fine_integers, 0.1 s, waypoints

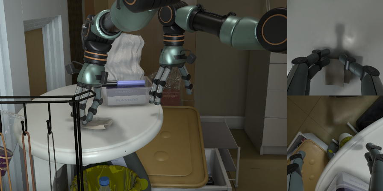R 559 -155 700, 0 0 -100, 0 100 0, 126, tips 0 -75 146, 12 74 147, -12 74 147. L 636 101 669, 7 19 -98, 37 -92 -16, 19, tips 0 17 144, 12 -18 146, -12 -18 147. Camera -133 576 973, 72 -64 -27, -67 -75 0
55908,-15484,69976,7,-31397,-5,12610,0,-7488,14559,1151,7362,14674,-1152,7362,14674,63552,10056,66910,-29067,-5481,-1581,1882,0,1749,14442,1151,-1845,14642,-1152,-1839,14683

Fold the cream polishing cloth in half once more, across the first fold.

55991,-15398,69953,5,-31405,4,12610,0,-7487,14560,1152,7360,14675,-1151,7360,14675,63301,10249,66480,-29764,-5691,-1529,2421,0,2210,14620,1152,-1882,14652,-1151,-1851,14711
